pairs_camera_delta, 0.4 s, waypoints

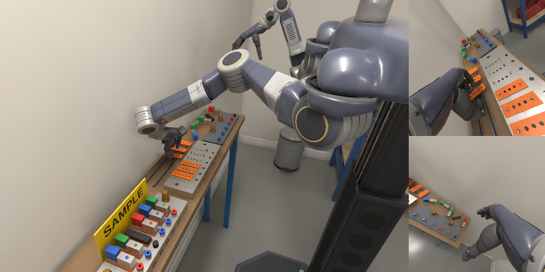R 188 -354 1074, -2 85 52, -93 -20 30, 96, tips 15 -12 123, 21 106 124, 4 106 125, -13 107 122, -28 104 102. L -113 63 928, 4 82 57, -33 55 -77, 19, tips 17 -23 106, 17 -70 107, 7 -44 74, -10 -40 66, -22 -39 59. Base. Camera 581, 2 -85 -52

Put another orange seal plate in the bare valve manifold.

R: position x=+0 y=+0 z=+0 | L: position x=-13 y=+0 z=+43 rotation rx=+1.9 ry=-4.9 rz=+3.8 grip=-1 thumb thumb_x=+0 thumb_y=+0 thumb_z=+0 index index_x=+0 index_y=+0 index_z=+1 middle middle_x=+0 middle_y=+0 middle_z=-1 ring ring_x=+0 ring_y=+0 ring_z=+0 little little_x=+0 little_y=+0 little_z=+0 | base forward=+0 left=+0 turn_left=+0.0
